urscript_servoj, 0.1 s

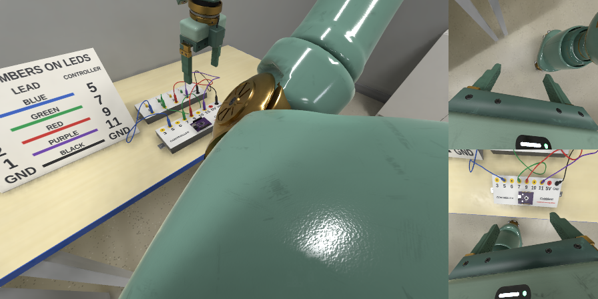R joints 55 146 -52 125 143 -74 35, 258 -540 262, 16 -8 -98, -44 -90 0, 105. L joints 82 80 -58 132 136 -98 -4, 390 263 184, 3 -38 -93, -100 -8 0, 89. Torso joints 214. Base. Head -82 50. Camera 133 -76 492, 9 -64 -77, -99 -14 0
servoj([0.9677, 2.5408, -0.9146, 2.1759, 2.4998, -1.2971, 0.6051]) # right
rq_move(11) # right
servoj([1.4227, 1.3990, -1.0130, 2.3098, 2.3722, -1.7045, -0.0664]) # left
rq_move(49) # left
set_torso([0.214])
set_base([0.000, 0.000, 0.0000])
set_head([-1.4316, 0.8739])

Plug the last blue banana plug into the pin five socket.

servoj([0.9685, 2.5409, -0.9155, 2.1761, 2.4991, -1.2967, 0.6048]) # right
rq_move(0) # right
servoj([1.4243, 1.3965, -1.0124, 2.3064, 2.3750, -1.7082, -0.0652]) # left
rq_move(2) # left
